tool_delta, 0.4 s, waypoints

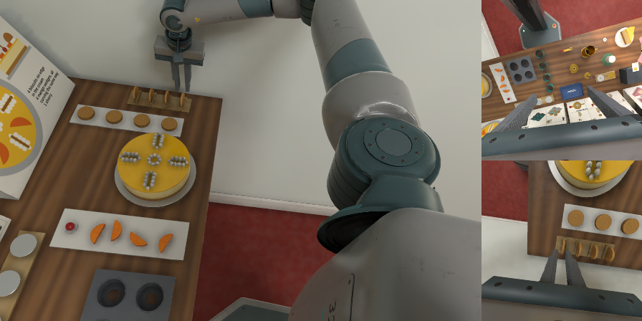R -90 706 730, 2 100 10, -100 1 7, 19. L -265 369 -174, 0 100 0, -17 0 -98, 128. Base. Camera 801, 11 83 55, 99 -13 0

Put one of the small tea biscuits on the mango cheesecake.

R505503549500499501500 L500500500500500500500 B500500500
